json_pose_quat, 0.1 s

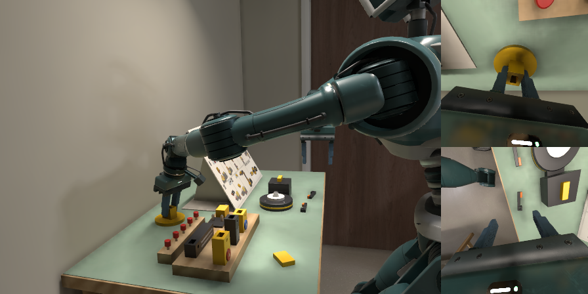R 331 -199 890, 1 0 -100, 95 30 1, 74. L 640 214 794, 26 0 -96, 0 100 0, 28. Base. Camera -75 899 1164, 59 -79 -18, -81 -59 -5
{"right": {"position": [0.331, -0.199, 0.890], "rotation": [0.002, 0.590, 0.808, 0.002], "gripper": 0.074}, "left": {"position": [0.640, 0.214, 0.794], "rotation": [0.133, 0.000, 0.991, 0.001], "gripper": 0.028}, "base": [0.000, 0.000, 0.000]}

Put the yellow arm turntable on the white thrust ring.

{"left": {"position": [0.639, 0.214, 0.798], "rotation": [0.132, 0.000, 0.991, 0.001], "gripper": 0.000}}
